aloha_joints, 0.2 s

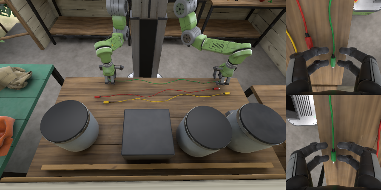R joints 12 2 -17 128 118 150 108, 368 -258 9, -1 0 -100, 100 -2 -1, 21, tips 18 -20 129, 18 17 129, -18 17 129, -18 -19 129. L joints 41 1 22 85 127 138 85, 381 463 12, -1 0 -100, -100 1 1, 22, tips 18 20 129, 18 -18 129, -18 -18 129, -18 18 129. Torso joints 728. Base. Camera 943 -81 709, -55 3 -84, 2 100 2
[0.724, 0.010, 0.388, 1.483, 2.219, 2.416, 1.481, 0.18, 0.018, 0.020, 0.129, 0.018, -0.018, 0.129, -0.018, -0.018, 0.129, -0.018, 0.018, 0.129, 0.207, 0.041, -0.294, 2.227, 2.068, 2.610, 1.879, 0.17, 0.018, -0.020, 0.129, 0.018, 0.017, 0.129, -0.018, 0.017, 0.129, -0.018, -0.019, 0.129, 0.728, 0.000, 0.000, 0.000]

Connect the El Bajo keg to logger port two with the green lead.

[0.726, 0.013, 0.359, 1.489, 2.258, 2.365, 1.517, 0.20, 0.018, 0.021, 0.130, 0.018, -0.021, 0.131, -0.018, -0.021, 0.131, -0.018, 0.021, 0.131, 0.206, 0.030, -0.295, 2.207, 2.132, 2.529, 1.945, 0.20, 0.018, -0.021, 0.130, 0.018, 0.020, 0.130, -0.018, 0.020, 0.130, -0.018, -0.021, 0.131, 0.728, 0.000, 0.000, 0.000]
